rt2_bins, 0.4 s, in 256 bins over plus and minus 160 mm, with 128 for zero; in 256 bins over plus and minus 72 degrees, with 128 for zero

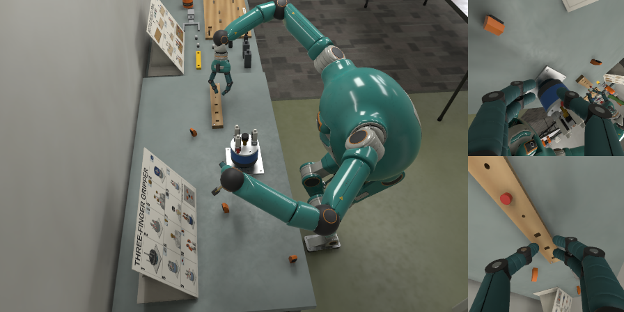R 559 -291 87, 6 36 -93, -92 38 8, 21, tips 0 -20 146, 12 18 147, -12 18 147. L 552 229 123, -4 -64 -77, 57 -65 51, 32, tips 0 25 145, 12 -24 147, -12 -24 147. Base. Camera 613 998 1153, -6 -64 -77, -100 9 0

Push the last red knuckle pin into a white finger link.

0 154 72 121 100 135 119 212 128 128 128 128 128 128 128 128 128 135 146 124 157 110 89 189 128 128 128 128 128 128 128 128 128 128 128 128
